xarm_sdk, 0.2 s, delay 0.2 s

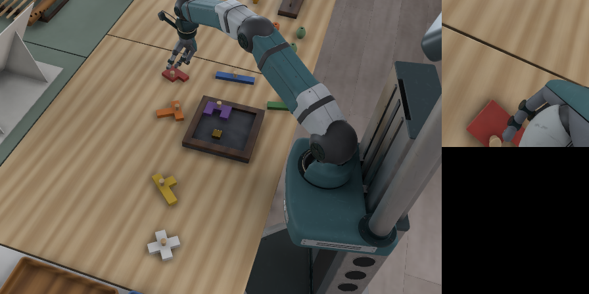R 529 -474 44, 34 49 -80, -46 -65 -60, 21, tips 21 4 125, 20 41 116, 5 40 64. Base. Camera 297 764 1151, 3 -63 -78, -99 -10 4
arm.set_servo_cartesian([528.5, -474.5, 43.6, -143.0, 0.1, -35.1])
arm.set_gripper_position(188)
arm.move_thumb(21.1, 4.3, 124.6)
arm.move_index(20.3, 41.0, 116.2)
arm.move_middle(5.3, 39.9, 64.2)
base.move(0.0, 0.0, 0.0)

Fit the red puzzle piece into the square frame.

arm.set_servo_cartesian([528.2, -473.7, 31.9, -142.9, 0.1, -35.2])
arm.set_gripper_position(189)
arm.move_thumb(20.6, 4.6, 124.6)
arm.move_index(20.8, 41.4, 116.2)
arm.move_middle(5.3, 39.8, 64.2)
base.move(0.1, 0.0, 0.0)
